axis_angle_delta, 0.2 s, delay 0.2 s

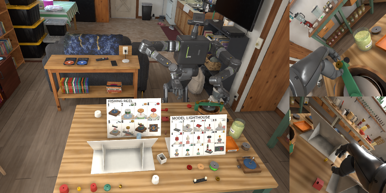R 521 -255 282, 14 1 -99, 98 10 14, 41, tips 15 19 124, 24 75 125, 6 75 125, -10 40 66, -21 40 59. L 532 139 208, 1 1 -100, -22 -98 -1, 33, tips 15 -23 124, 24 -71 125, 6 -71 125, -10 -40 66, -22 -39 60. Base. Camera 1709 -743 1161, -80 15 -58, 14 99 6

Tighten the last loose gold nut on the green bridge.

right position: 0.0 0.0 0.0; gripper: 4.1; thumb: 0.0 0.0 0.0; index: 0.0 0.0 0.0; middle: 0.0 0.0 0.0; ring: 0.0 0.0 0.0; little: 0.0 0.0 0.0
left position: 0.1 0.0 0.2; rotation: 0.00 0.00 1.00 32.4; gripper: 3.3; thumb: 0.0 0.0 0.0; index: 0.0 0.0 0.0; middle: 0.0 0.0 0.0; ring: 0.0 0.0 0.0; little: 0.0 0.0 0.0
base: 0.0 0.0 0.0
